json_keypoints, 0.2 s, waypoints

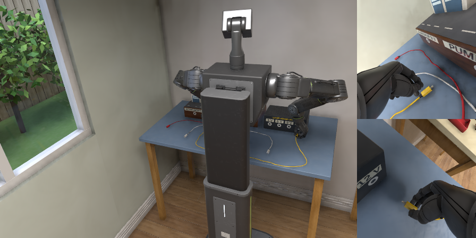R 480 -220 849, 9 41 -91, 0 -91 -41, 8, tips 13 29 104, 20 49 105, 6 49 105, -9 36 47, -18 35 43. L 467 363 852, 10 0 -99, 0 -100 0, 0, tips 13 -45 102, 20 -46 105, 4 -34 100, -8 -35 48, -18 -35 44. Base. Camera -1128 -408 1806, 75 47 -46, 48 -87 -11
{"right": {"points": [469.0, -269.9, 957.8, 479.6, -207.6, 854.9, 479.7, -233.2, 843.2], "thumb": [12.5, 28.5, 104.0], "index": [19.9, 49.1, 105.3], "middle": [5.9, 49.5, 105.2], "ring": [-8.9, 35.8, 46.9], "little": [-18.4, 35.0, 42.6]}, "left": {"points": [454.6, 362.6, 971.3, 466.6, 352.8, 851.9, 466.5, 372.8, 851.9], "thumb": [12.9, -44.6, 101.8], "index": [19.8, -45.7, 105.3], "middle": [4.3, -34.0, 100.3], "ring": [-8.5, -35.4, 48.0], "little": [-18.1, -34.8, 43.9]}, "base": [0.0, 0.0, 0.000]}

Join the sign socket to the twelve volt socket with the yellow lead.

{"right": {"points": [471.1, -269.3, 955.0, 482.2, -210.8, 850.3, 482.3, -229.1, 842.1], "thumb": [15.0, 49.0, 95.6], "index": [18.4, 38.5, 101.0], "middle": [4.8, 38.4, 99.4], "ring": [-8.6, 35.6, 47.0], "little": [-18.1, 35.0, 42.6]}, "left": {"points": [455.2, 361.6, 970.9, 466.8, 352.3, 851.4, 466.7, 372.3, 851.5], "thumb": [15.6, -58.6, 93.9], "index": [17.1, -34.0, 100.1], "middle": [4.1, -31.6, 99.8], "ring": [-8.5, -36.0, 47.4], "little": [-17.7, -34.7, 44.0]}, "base": [0.6, -0.2, 0.000]}
